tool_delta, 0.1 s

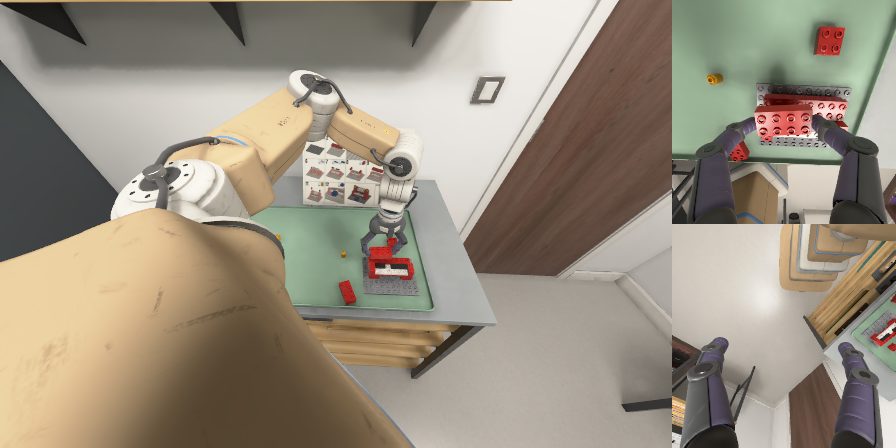R 331 197 -109, 0 100 0, -53 0 84, 126, tips 0 -74 146, 0 74 147. L 131 530 401, 0 100 0, 100 0 5, 59, tips 0 38 146, 0 -37 146. Base. Head 58 46. Camera 616, 0 72 70, 100 0 0

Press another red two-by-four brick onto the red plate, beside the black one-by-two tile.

R501500500 L500502517498500509485t500490499i500514498 B500500500
